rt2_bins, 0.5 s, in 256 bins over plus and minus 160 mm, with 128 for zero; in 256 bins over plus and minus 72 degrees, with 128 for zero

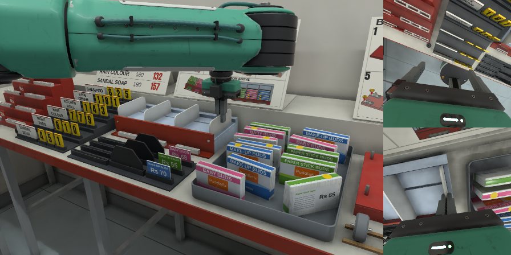R 635 -424 909, -1 1 -100, -22 -97 -1, 3. L 557 249 1102, 0 0 -100, 0 -100 0, 110. Base. Camera -194 -627 1226, 87 32 -38, 33 -94 -5

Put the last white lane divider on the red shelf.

0 128 128 128 128 128 128 199 128 128 128 128 128 128 0 128 128 128
